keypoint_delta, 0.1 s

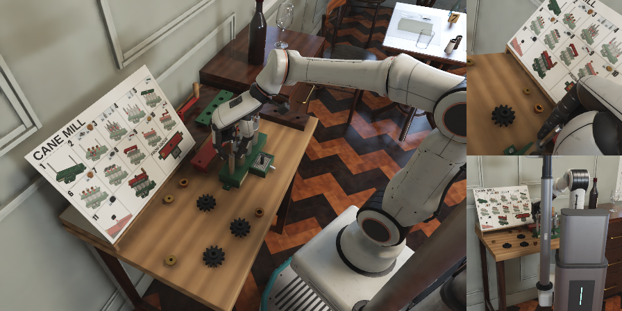R -4 669 638, 0 99 -14, -100 -1 -7, 9, tips 22 45 176, 22 85 178, 9 64 90, -15 61 80, -31 59 72. Camera 792, 0 73 69, 100 0 0

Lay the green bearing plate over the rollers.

R500479500507499500493499499t500495500i499507500m500498509r500497508l500499506
